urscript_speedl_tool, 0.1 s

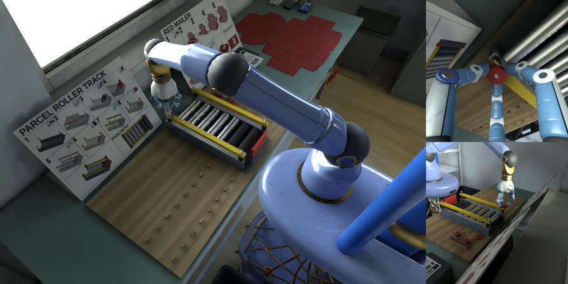R -164 780 750, 1 100 0, 94 -1 -33, 27, tips 0 -21 146, 18 12 146, -19 11 147. Base. Camera 900, 0 79 61, 100 0 0

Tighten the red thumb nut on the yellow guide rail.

speedl(in_tool([0.000, 0.000, 0.000, 0.00, -0.02, -1.64]), a=5)
rq_move(200)
set_thumb([0.000, -0.015, -0.010])
set_index([0.020, 0.009, -0.007])
set_middle([-0.017, 0.008, -0.010])
set_base([0.000, 0.000, 0.00])
